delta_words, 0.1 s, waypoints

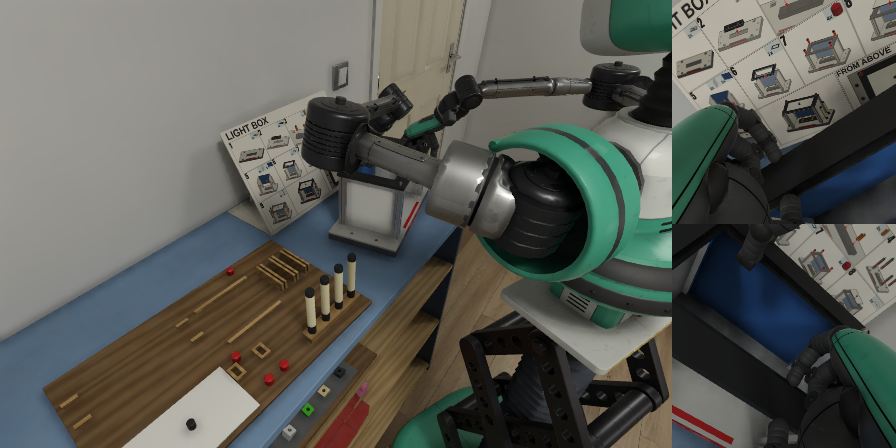R 215 502 942, 4 100 2, -91 3 42, 18, tips 17 24 106, 17 68 108, 7 45 63, -10 43 56, -22 42 51. L 45 499 913, 2 100 3, 91 0 -42, 18, tips 17 -23 107, 17 -69 108, 6 -45 63, -10 -43 56, -22 -42 50. Base. Camera 1554, 0 60 80, 100 1 0

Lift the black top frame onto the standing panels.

R down 2 tipaway 0 close 14t499506497i501492497m500500500r500500500l501499501 L right 1 down 1 tipaway 0 close 15t502494498i501508497m500500500r500500500l500500500 B500499500
